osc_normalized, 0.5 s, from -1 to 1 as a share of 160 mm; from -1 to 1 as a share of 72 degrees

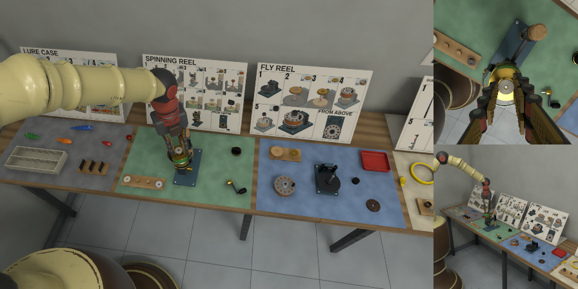R 419 -403 212, 0 0 -100, 28 -96 0, 23. Base. Camera -58 -470 932, 54 -7 -84, -17 -99 -2

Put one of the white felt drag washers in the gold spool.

[-0.009, 0.000, -0.028, 0.000, 0.000, 0.000, 0.77, 0.000, 0.000, 0.000]
